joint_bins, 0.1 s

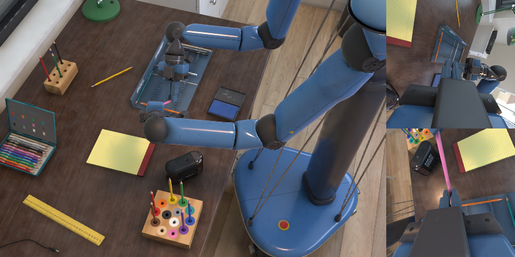R joints 9 2 99 39 -92 -60, 490 -137 143, 21 60 -77, 84 -51 -17, 8. L joints -10 22 78 53 -88 3, 557 -52 212, -1 -81 -59, -19 -58 79, 6. Torso joints 739. Base. Camera 564 850 1357, -8 -57 -82, -98 18 -2

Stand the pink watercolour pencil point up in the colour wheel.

128 128 128 128 128 128 57 128 128 128 128 128 128 0 128 128 128 128
